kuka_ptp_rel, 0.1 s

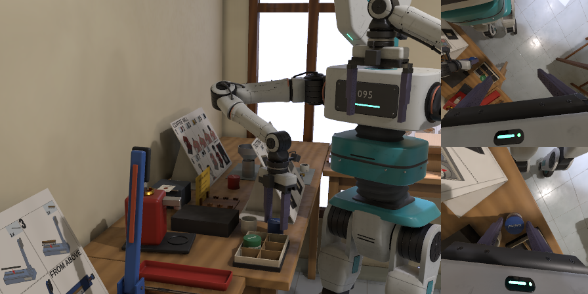R joints 86 49 -115 129 -110 71 -84, 314 -185 843, 0 0 -100, 20 98 0, 65. L joints 117 35 -72 105 -58 114 -99, 345 142 1232, 0 0 -100, 0 100 0, 128. Torso joints 409. Base. Camera 1550 780 1457, -69 -68 -23, -70 71 1

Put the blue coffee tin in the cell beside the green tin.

R: GRIP(43.6)
